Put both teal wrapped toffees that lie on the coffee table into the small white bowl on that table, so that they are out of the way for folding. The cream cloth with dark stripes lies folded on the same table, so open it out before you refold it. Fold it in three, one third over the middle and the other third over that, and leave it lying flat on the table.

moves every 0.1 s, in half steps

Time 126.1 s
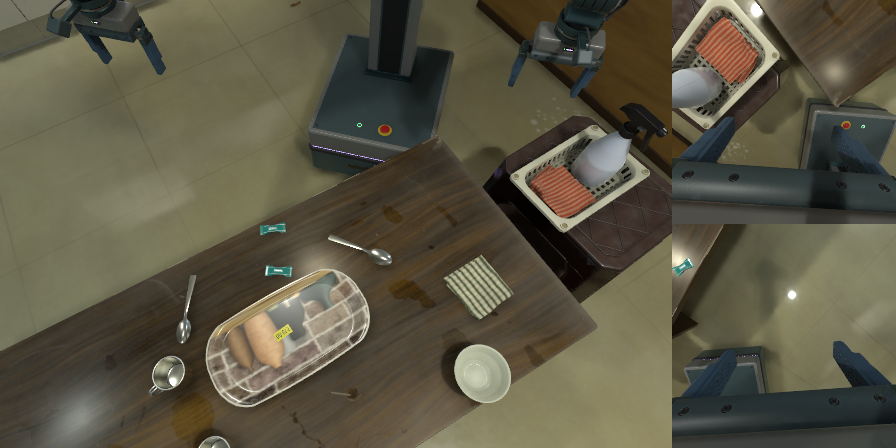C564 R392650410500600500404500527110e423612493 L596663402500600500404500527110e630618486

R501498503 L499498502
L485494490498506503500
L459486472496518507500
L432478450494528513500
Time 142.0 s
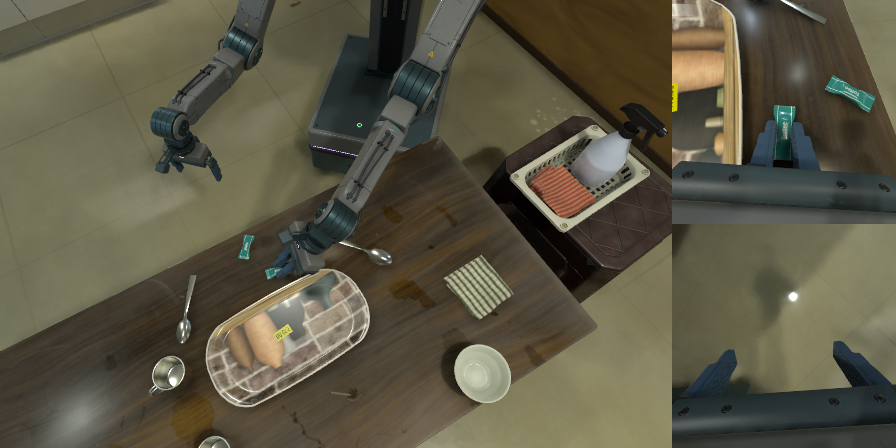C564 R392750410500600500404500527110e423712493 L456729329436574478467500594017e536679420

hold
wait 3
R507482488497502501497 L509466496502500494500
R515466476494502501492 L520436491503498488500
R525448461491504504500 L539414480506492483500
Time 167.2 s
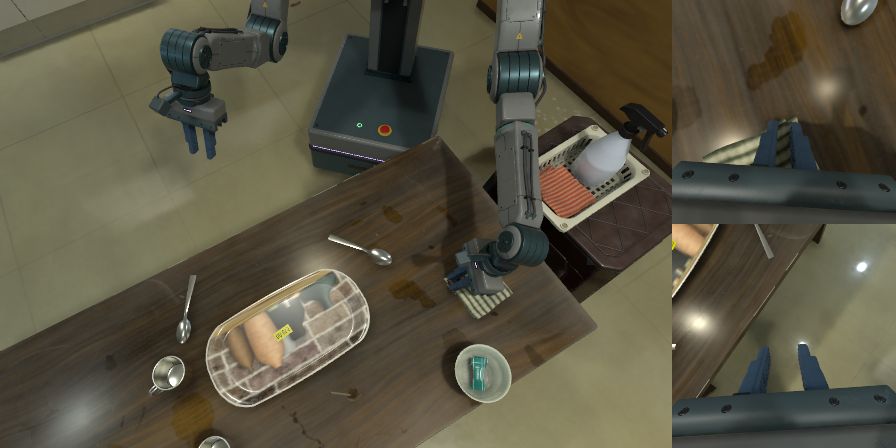C564 R420682379488594468406500535031e447683467 L556729321462592497493501600004e585665412

L501502503500500500493
L501500503500500500495
hold
L500502504
hold
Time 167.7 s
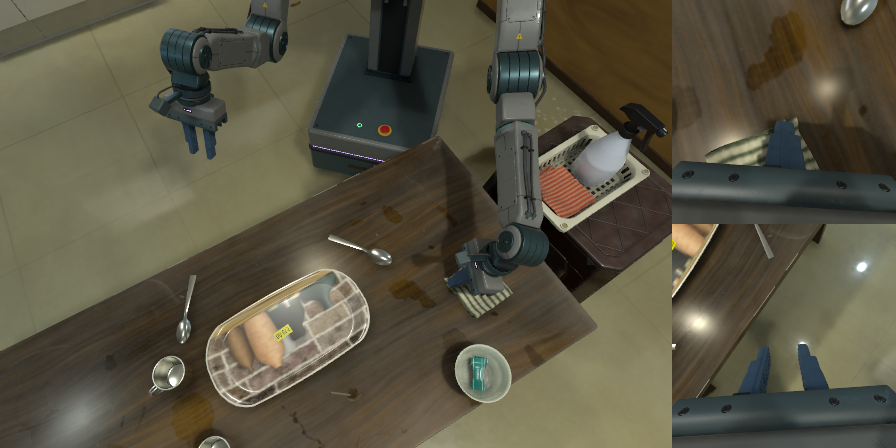C564 R420682379488594468406500535031e447683467 L556729321462592496493501600000e585665412

hold
hold
L488492519
L479486534
L468484546
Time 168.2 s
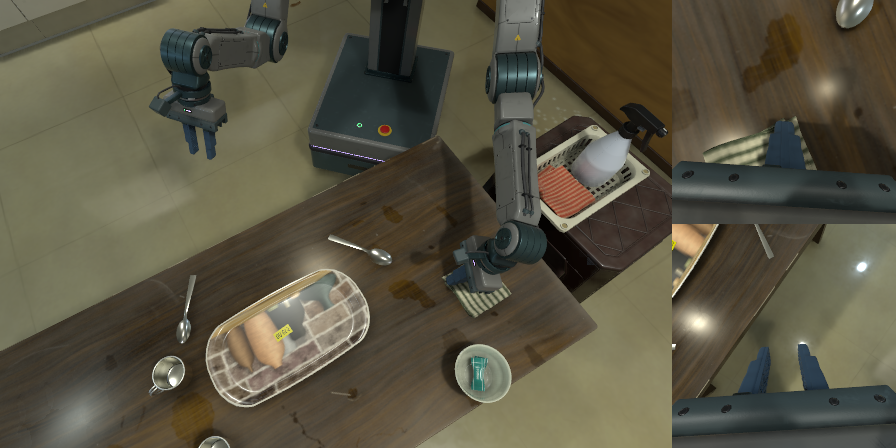C564 R420682379488594468406500535031e447683467 L555729323462592497493501600000e585668415

L469488549
L478492535
hold
L496496507
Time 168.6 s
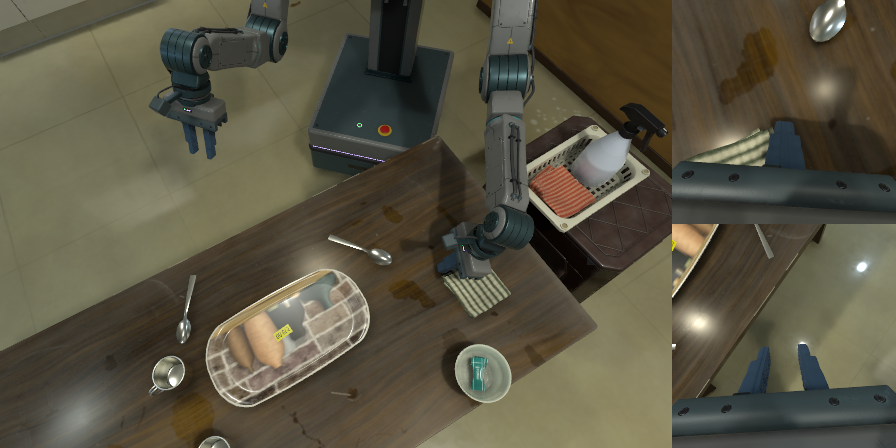C564 R420682379488594468406500535031e447683467 L550727329462592497493501600000e585674421

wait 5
L500498500
hold
hold
L500496500
hold
hold
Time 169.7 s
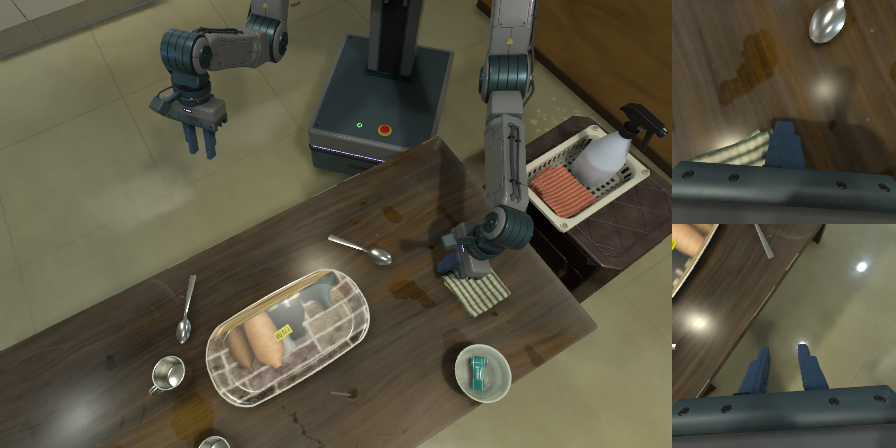C564 R420682379488594468406500535031e447683467 L550727329462592497493501600000e585674421

L508488491500500500521
L516480479500500500528
L527484465
L531498463
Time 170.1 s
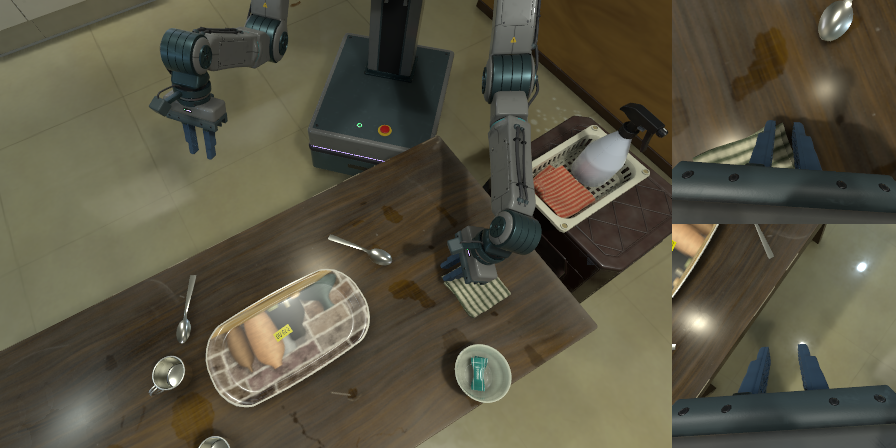C564 R420682379488594468406500535031e447683467 L553725325462592497493501600028e585671418

L524514470
L515524484
L505520496
hold
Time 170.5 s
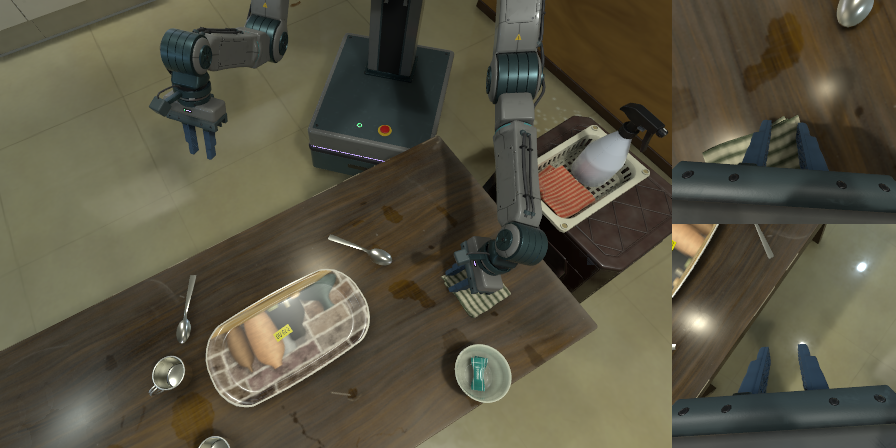C564 R420682379488594468406500535031e447683467 L556729322462592497493500600028e585666413

hold
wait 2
L499502502
hold
hold
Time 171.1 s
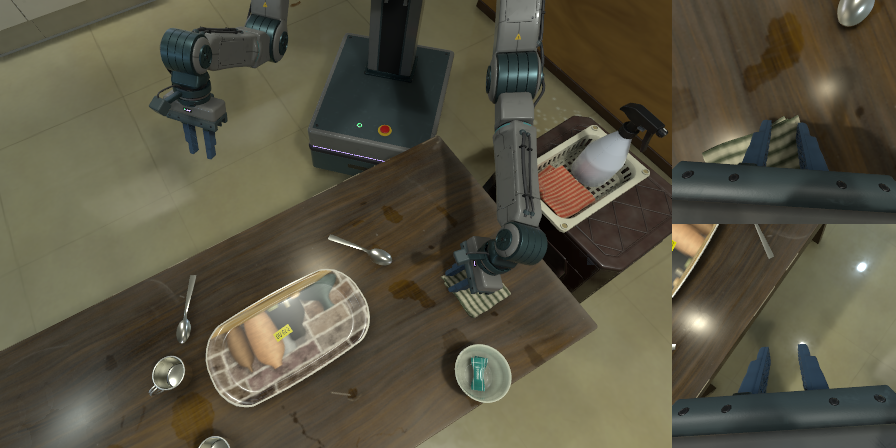C564 R420682379488594468406500535031e447683467 L555729322462592497493501600028e585666413

hold
L499502502500498500493
L499504502
hold
L501502503500500500504
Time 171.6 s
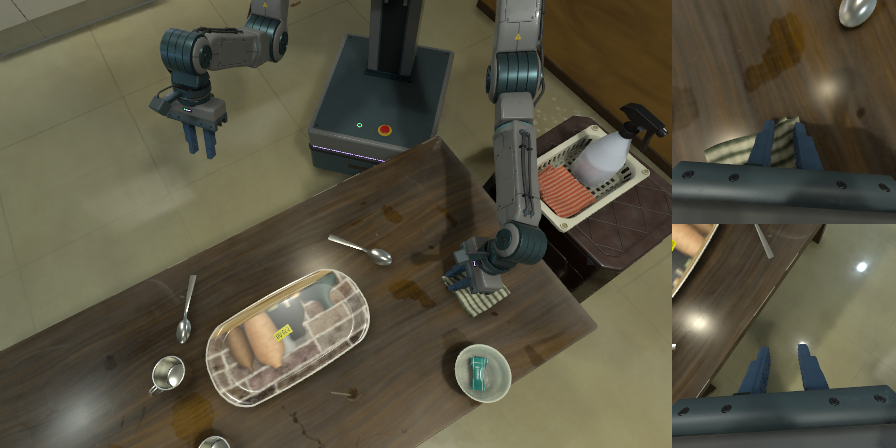C564 R420682379488594468406500535031e447683467 L555729321462592496492501600021e585666413

L500504504
hold
L500504504503500499492
hold
hold
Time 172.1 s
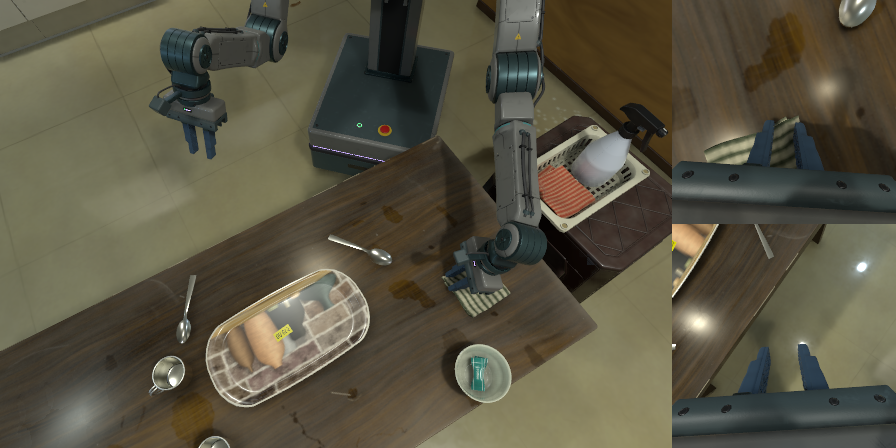C564 R420682379488594468406500535031e447683467 L555729322462592496492501600022e585666413

hold
L500504504500500500500
hold
L500504504500500500493
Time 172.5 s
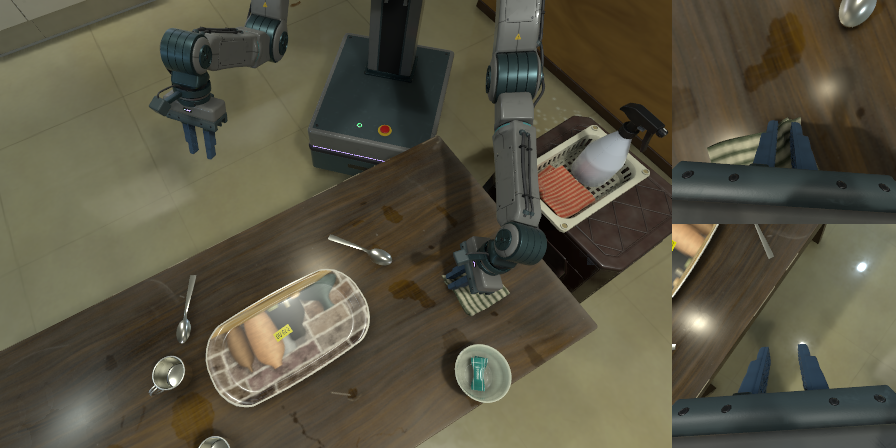C564 R420682379488594468406500535031e447683467 L555729322462592496492501600014e585666413

L500504504500500500493
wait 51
L501500503
L501498503
L501496503
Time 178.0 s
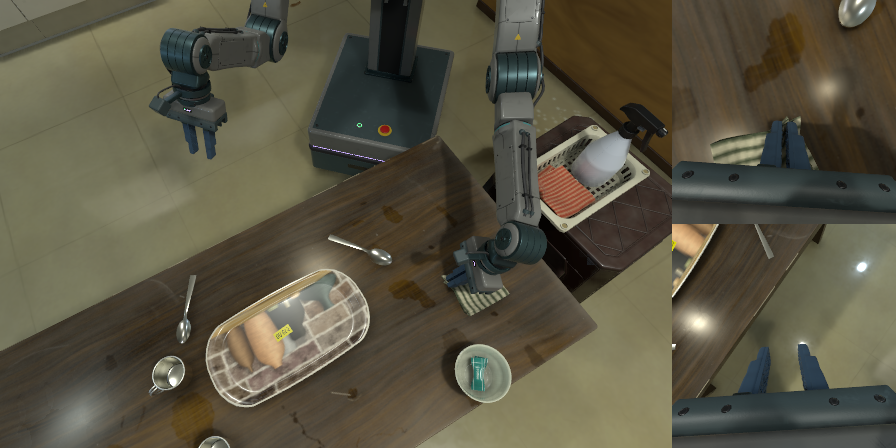C564 R420682379488594468406500535031e447683467 L555729322462592496492501600005e585666413

L499494502
L501490503
hold
hold
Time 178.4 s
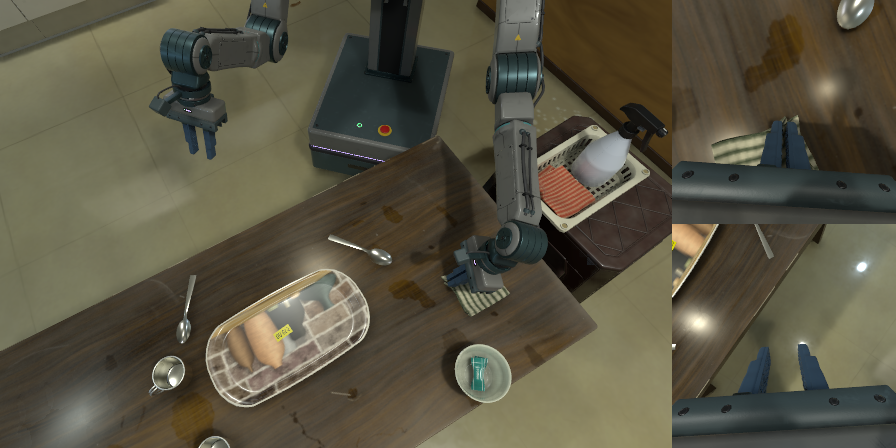C564 R420682379488594468406500535031e447683467 L555728322462592496492501600004e585666414

L499496502500500500495
hold
hold
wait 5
R508506503498490499500 L488500523502492501500
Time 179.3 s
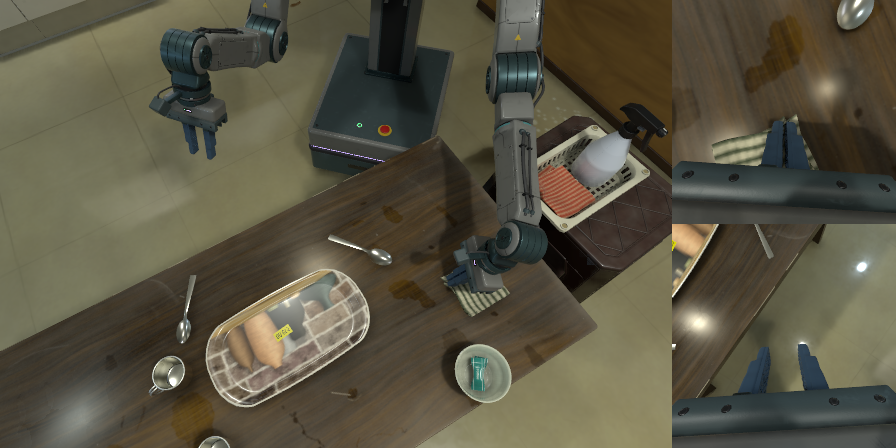C564 R420682379488594468406500535031e447683467 L555728322462592496492501600003e585666413

R514514504497478498500 L475502543503484499500
R522524507497464498500 L461502565503484499500
R523526508496458500500 L455498575
R526528507496454500500 L451498581
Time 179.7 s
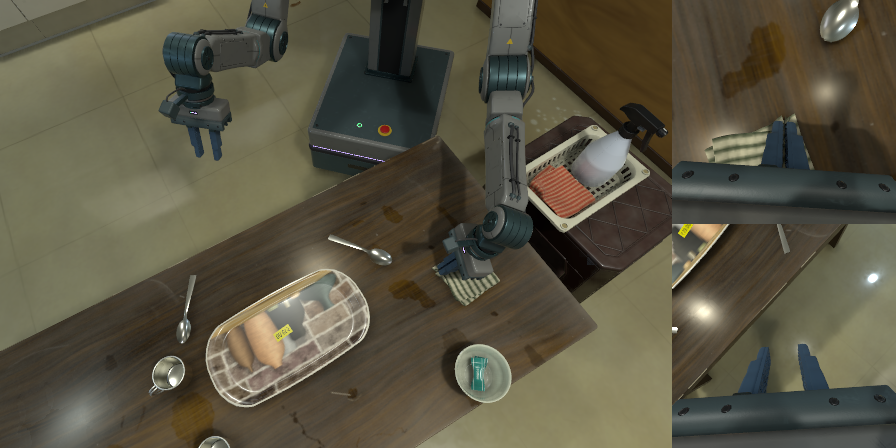C564 R423686379494593465402501519031e446685471 L550728330463593494485500599003e585677423

R526530507494452498500 L449498584
R527530505495452497500 L449498581
R528530508495452497500 L444498578
R528530508495452497500 L439498575
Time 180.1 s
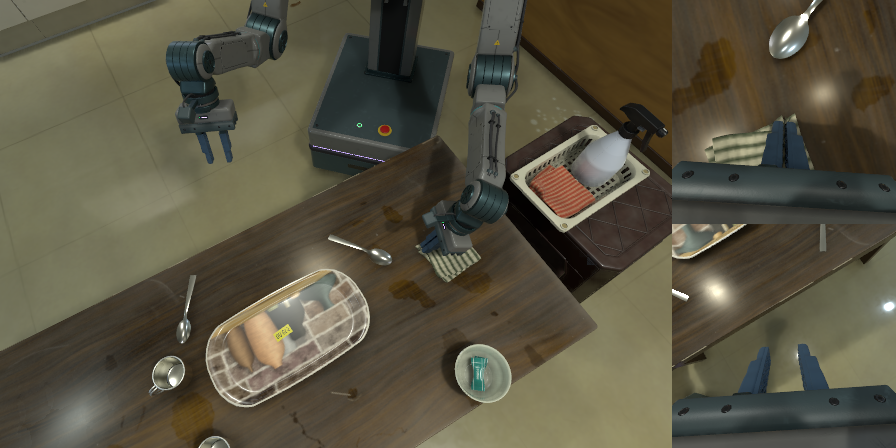C564 R428691380506592462400502491031e445688475 L541728344463593494484500599003e582686435

R528530508494452498497 L435498570
R528530508494454498500 L433498569
R529530507494454498500 L432498566
R527530505494454498500 L431496565
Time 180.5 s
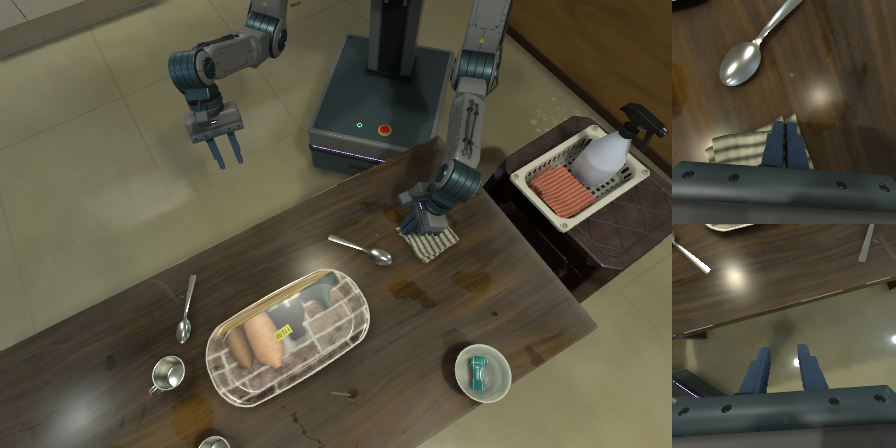C564 R433697381517591462407502464028e445690479 L530728355463593494484500599003e574691445

R529530507497452498500 L429496564
R528530508497452498500 L427498560501500503500
R528530508497452498500 L425498554498500506500
R528530508494452498500 L430498548500500507500
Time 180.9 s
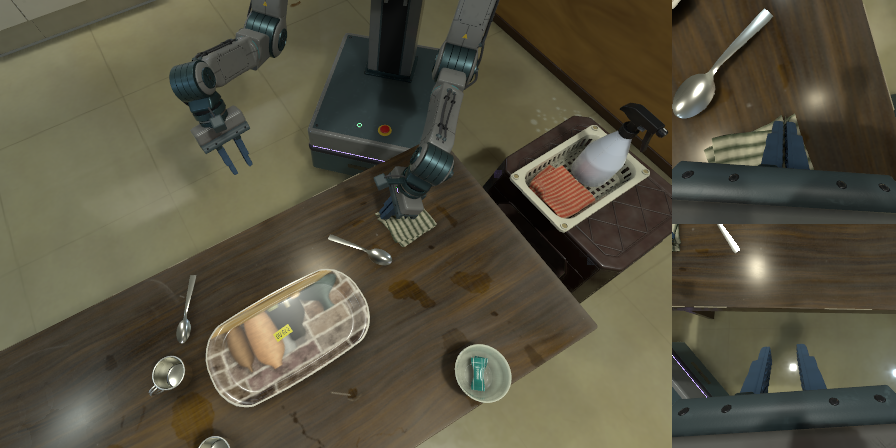C564 R437702382528590467421502439028e445690480 L518728365462592494484499599003e565694454

R529530507494454498500 L439496537500500507500
R529528507494454498500 L459498524500500504500
R527528505497458498500
R520520506497466498500
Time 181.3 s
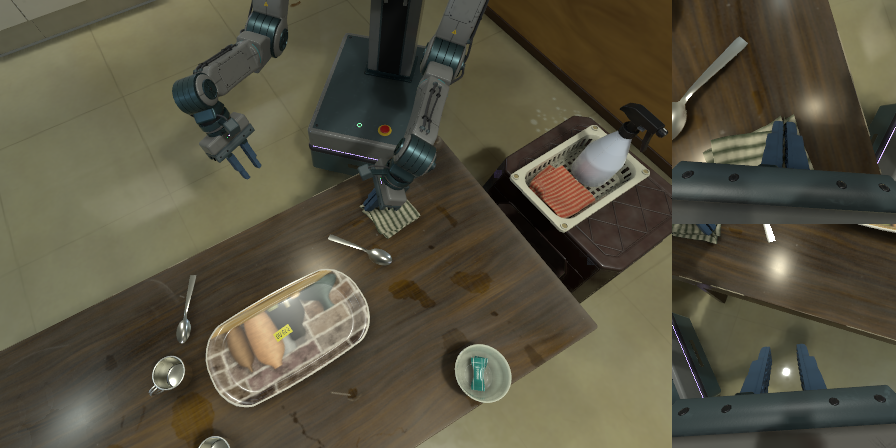C564 R442708383537589473440501420028e446690480 L509728370459591494484499599003e559695458

R514514504498476499500 L499496502
hold
hold
hold
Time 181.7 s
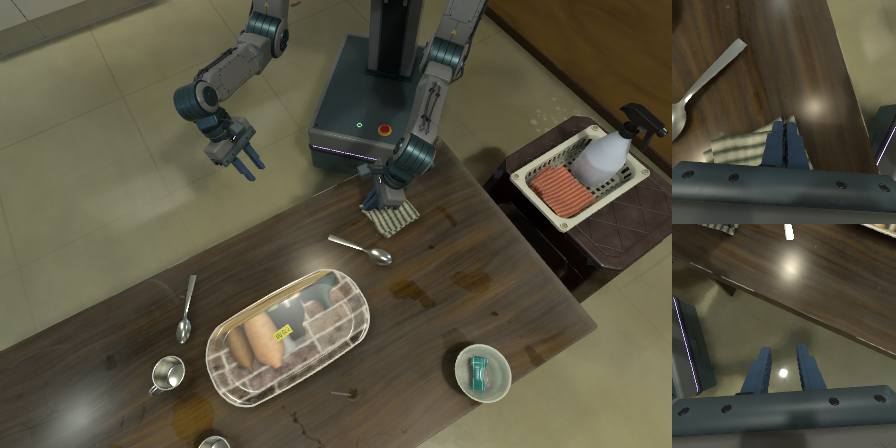C564 R444710384541588476449501414028e446690479 L509728370459591494484499599003e559695458

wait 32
L479498503498500515500
L456496505496500528500
L436496507495500537500
L426494505494502539500
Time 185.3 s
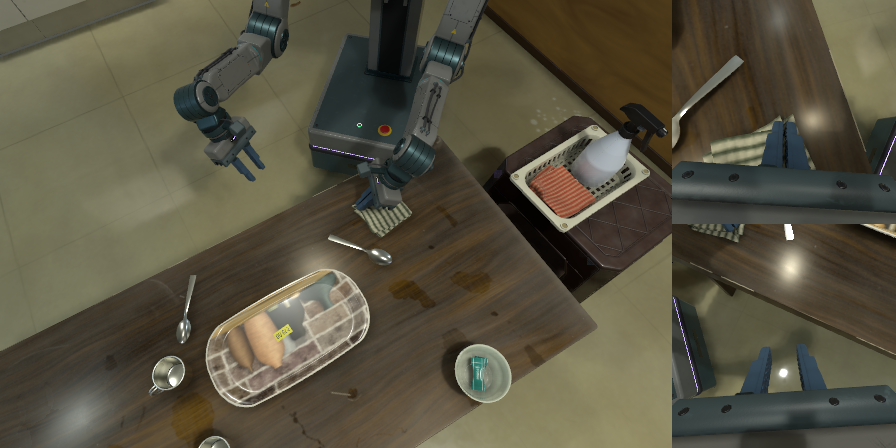C564 R444710384541588476449501414028e446690479 L503728371448585493485499599003e559695460

L422496500495506535500
R506498499 L422496496496510528500
R531504491497494498500 L429494493498512522500
R564512481496490495500 L442492494498512518500
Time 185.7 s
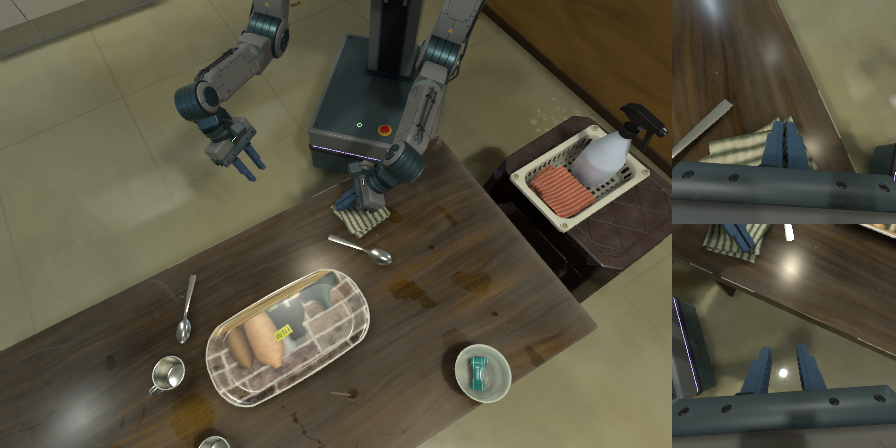C564 R445710383541588476449500414028e447690479 L490728370434575494489499599003e556694459

R597520474495484492500 L483476497499514509500
R615524468496480491500 L532458499500518500500
R623524467496478491500 L575448500500520493500
R624524465495478490500 L597452500499520490500
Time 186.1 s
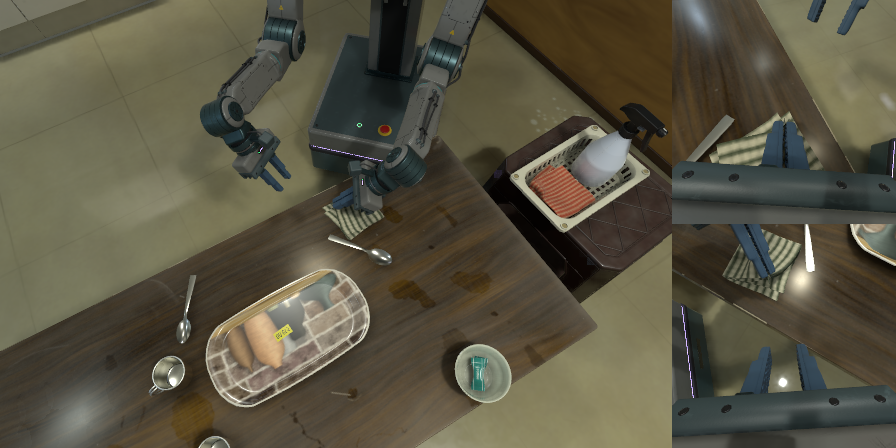C564 R462714378548585479459501409028e459690475 L492723370432573500499499600003e558693455

R624524465495480490500 L608466502499516487500
R618524466495480490500 L609476500499514487500
R598518472495484492500 L599484501500512488500
R574514480496488495500 L582488502501510491500
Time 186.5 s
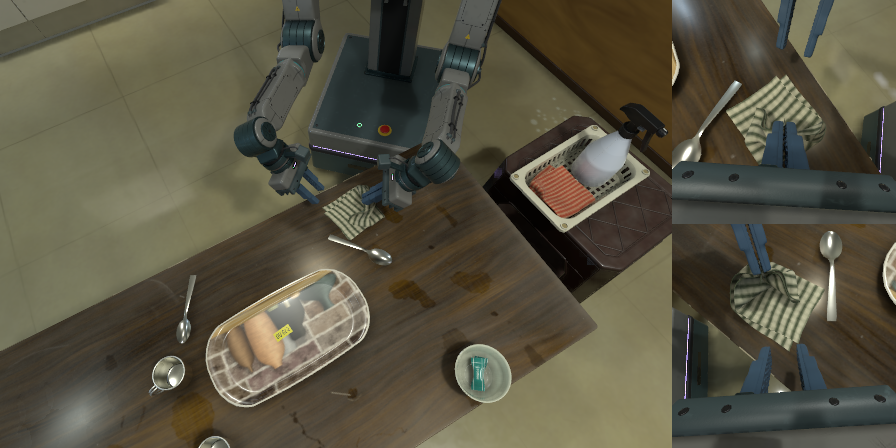C564 R482719372555582483470500405028e471687469 L510718370437578505507500600003e569694452

R542506489 L551492502
R519502496 L525494502499504497500
hold
hold
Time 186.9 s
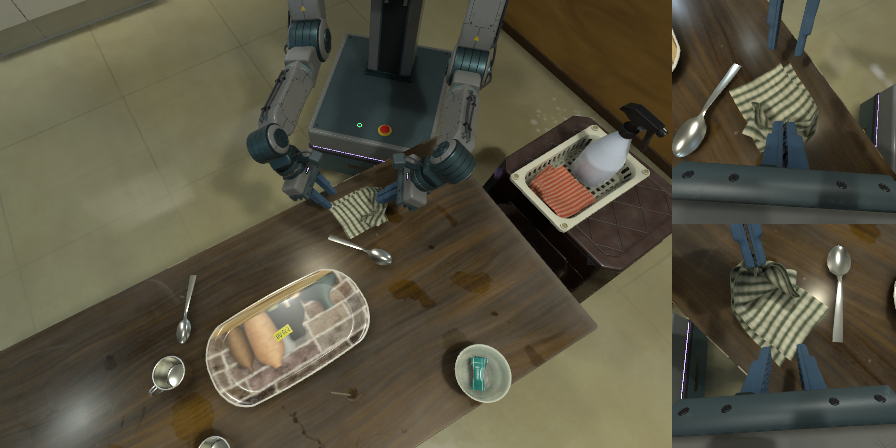C564 R488720371556581484472500404028e474687468 L516717370439579507510499599003e574694451

hold
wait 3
R496498502
hold
hold
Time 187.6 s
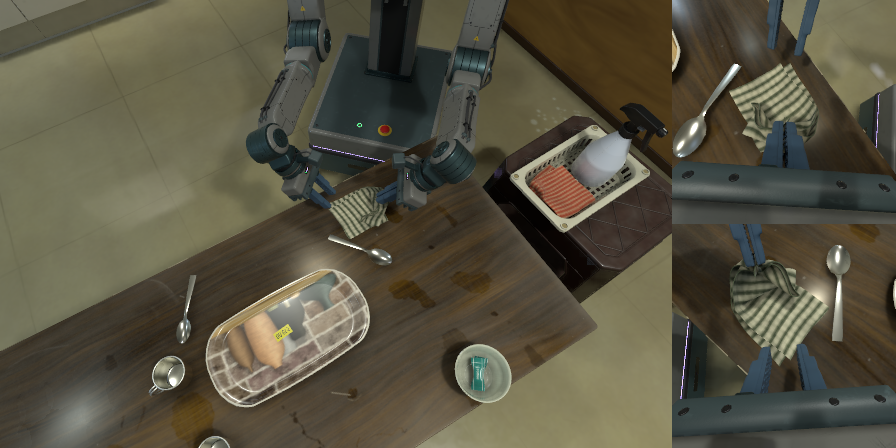C564 R487720371556581483472500404028e474687468 L516717370439579507510500599003e574694451

hold
hold
R506500499499488502500
R509504496500476504497
R516506494500466507500
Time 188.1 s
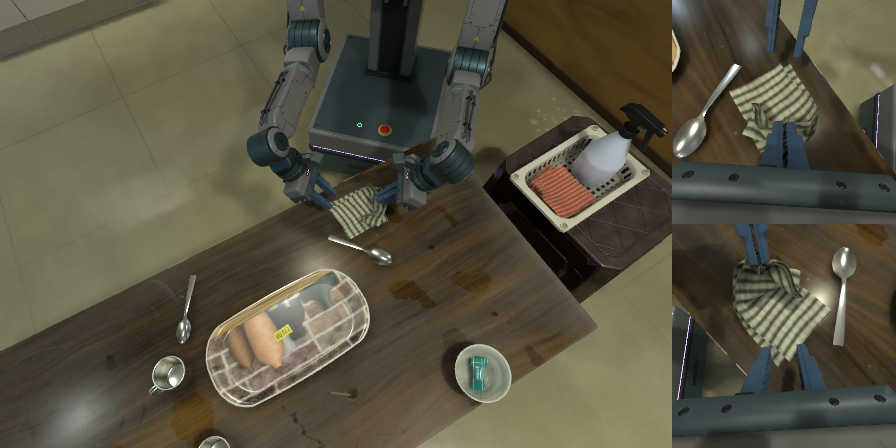C564 R488721370556582488480499402028e474686467 L516717370439579507510500599003e574694451

R516508494502462508500
R517508492499460509500
R516508494499458509497
R519508493499458509500
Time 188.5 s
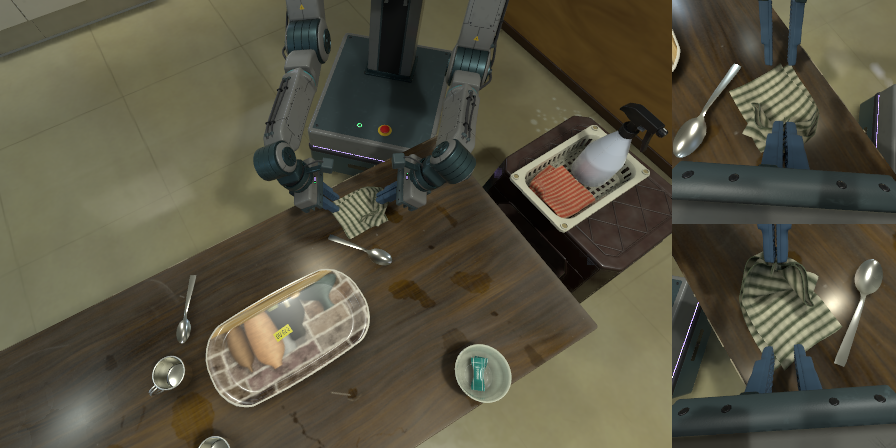C564 R491723369554584499501499400022e474680459 L516717370439579507510500599003e574694451

R517508492501460510500
R514510492499462509500
R510512495500468507500
R508522498500478504500
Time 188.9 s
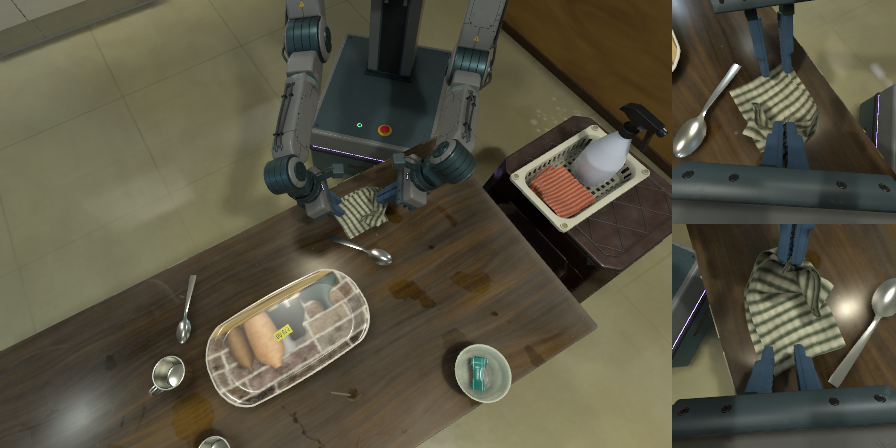C564 R493725368548587512525500403022e475673452 L516717370439579507510500599003e574694451

R506528499
R502524501
R500512500
hold
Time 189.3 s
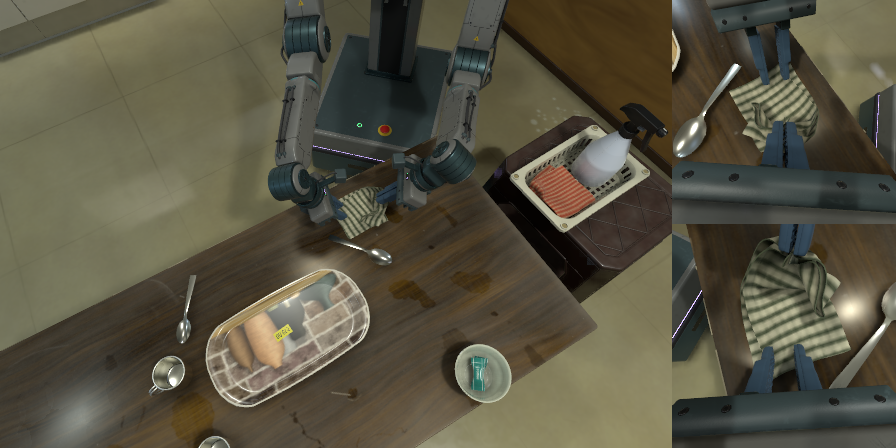C564 R494729367547587514528500404022e475671450 L516717370439579507510500599003e574694451

R501498503500500500497
R501498503500500500496
R501498503500500500509
hold
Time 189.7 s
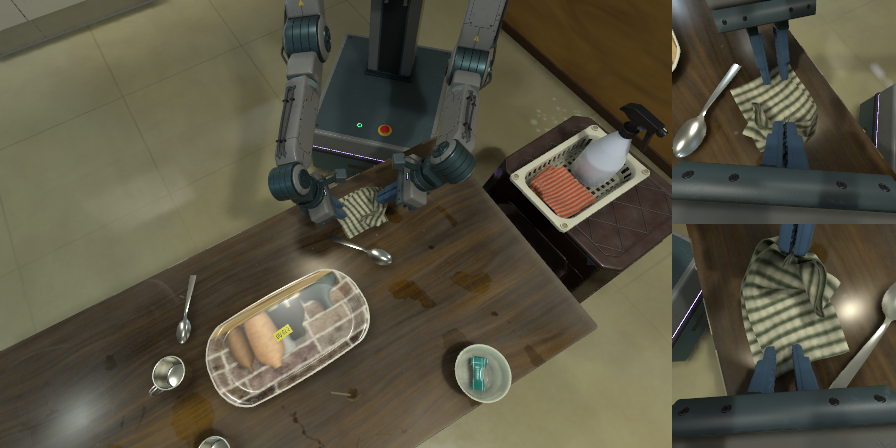C564 R494729367547587514528500404018e475671450 L516717370439579507510500599003e574694451

hold
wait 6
R502498501
hold
hold
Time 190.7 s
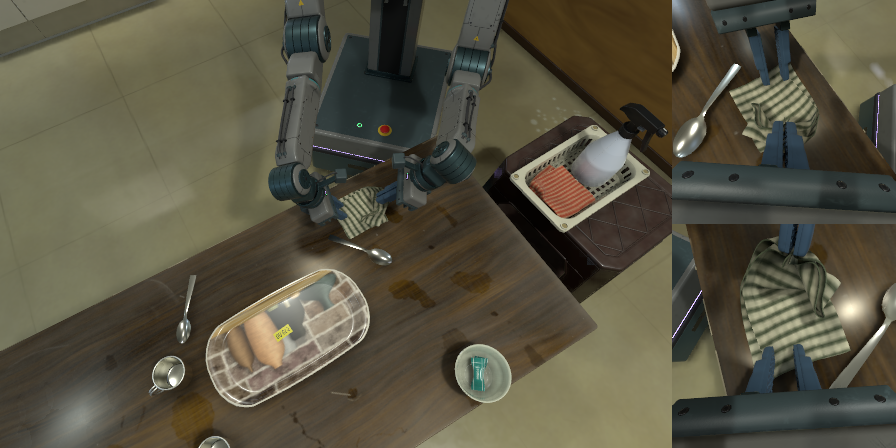C564 R494729367547587514528500404021e475671450 L516717370439579507510500599003e574694451

hold
hold
R501500503
R501502503500500500492
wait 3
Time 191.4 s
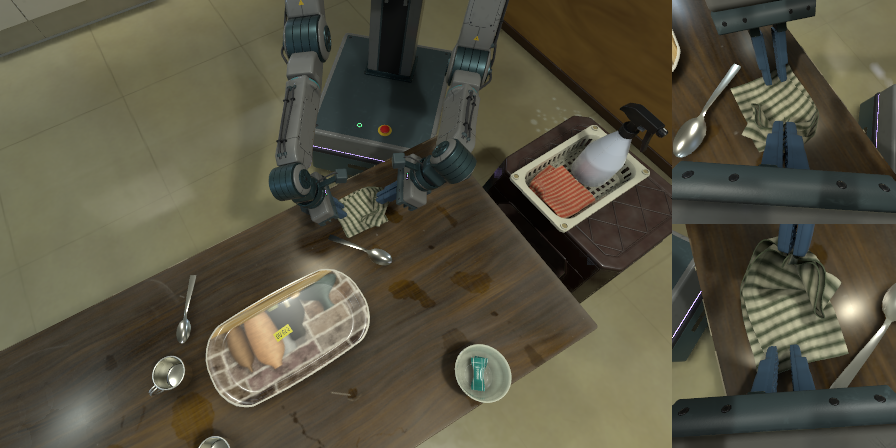C564 R494729367547587513528500404013e475671450 L516717370439579507510500599003e574694451

R501502503
hold
R502502504500500500493
R502502504500500500493
R501502503500500500495
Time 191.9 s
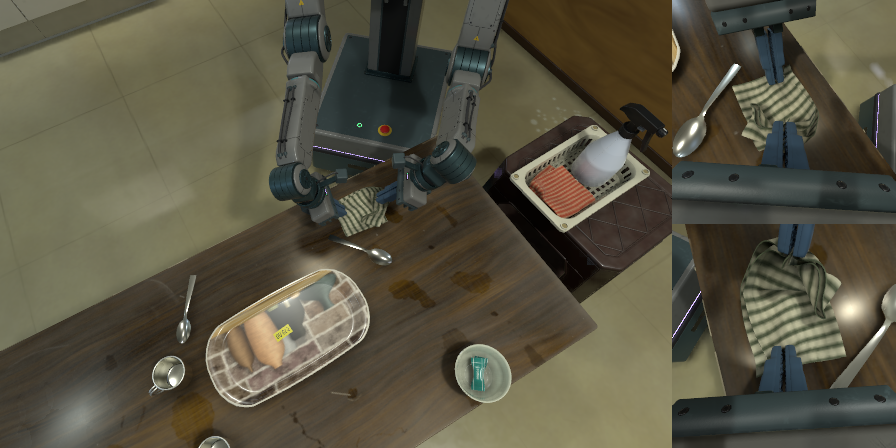C564 R494729367547587513528500404003e475671450 L516717370439579507510500599003e574694451

hold
R501504503
hold
hold
R501502503
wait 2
R501492503500500500510
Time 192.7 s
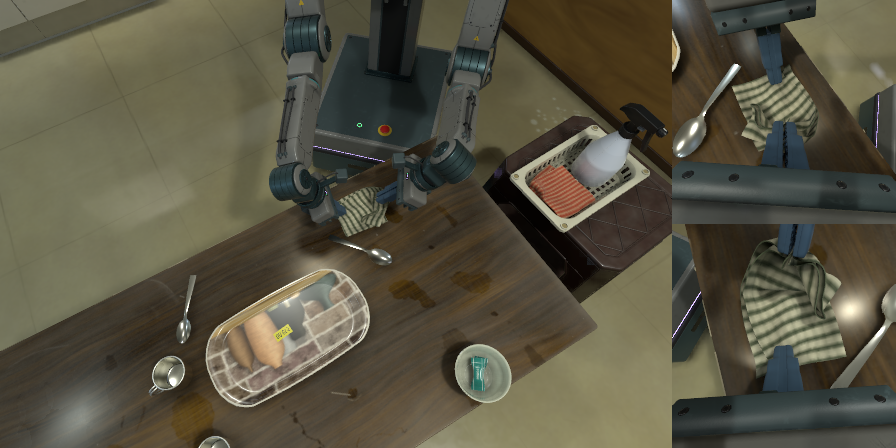C564 R494729367547587513528500404000e475671450 L516717370439579507510500599003e574694451

R501480503500500500530
R503472499
R502470497
R501478498
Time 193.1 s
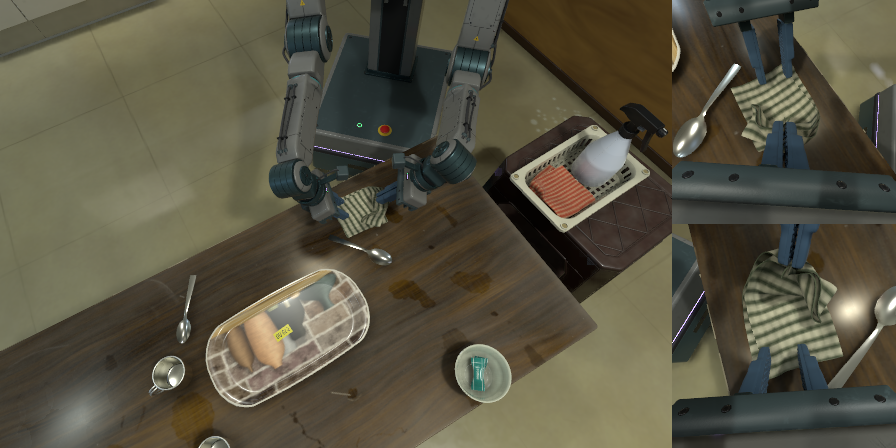C564 R495726367547587514528500404030e476671450 L516717370439579507510500599003e574694451

R500488500
hold
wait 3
R500508507
R501518510
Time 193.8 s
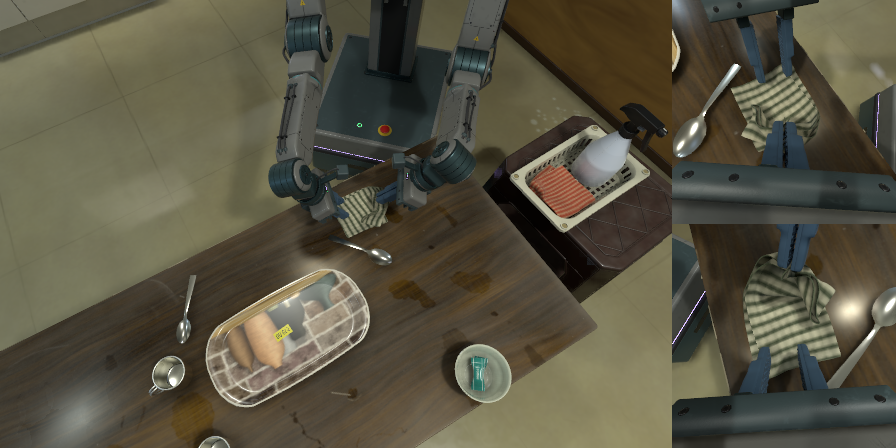C564 R495725367547587514528500404030e476671450 L516717370439579507510500599003e574694451

R500524512
R500524507
hold
R501508503
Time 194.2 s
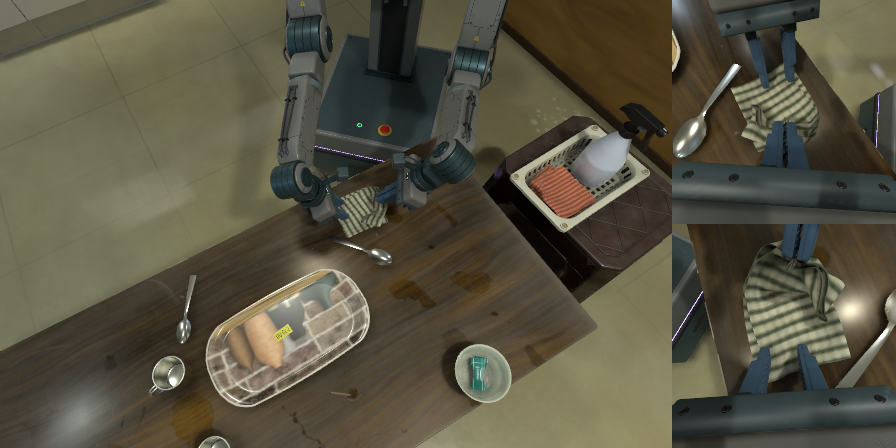C564 R495729368547587513528500404030e476672451 L516717370439579507510500599003e574694451

hold
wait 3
R501504503500500500496
hold
hold
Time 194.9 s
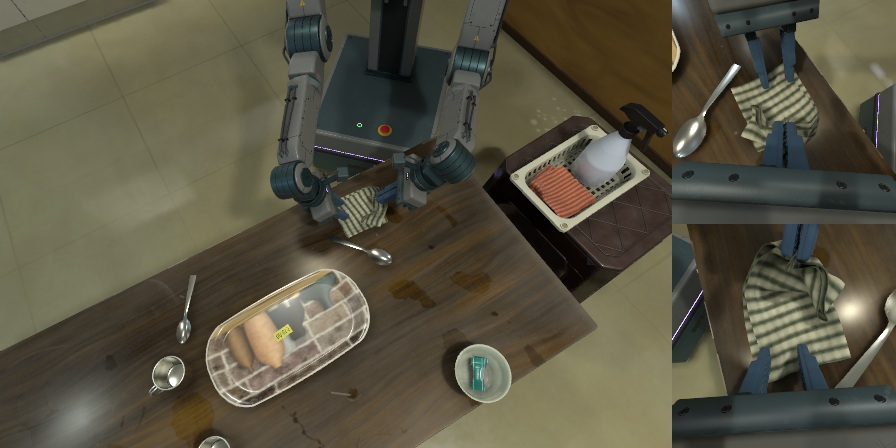C564 R495729368547587513528500404026e476672451 L516717370439579507510500599003e574694451

hold
hold
hold
R501504503499500502495
hold
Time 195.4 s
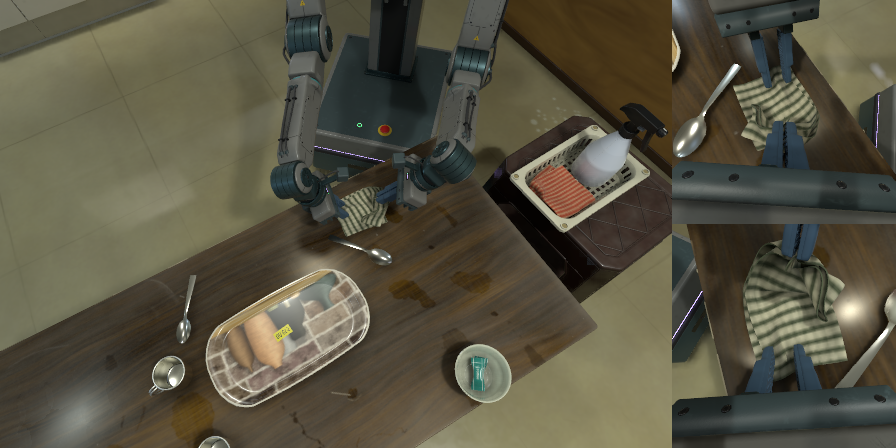C564 R495729368547587513528499404021e476672451 L516717370439579507510500599003e574694451

R501504503500500500496
hold
R501506503500500500496
hold
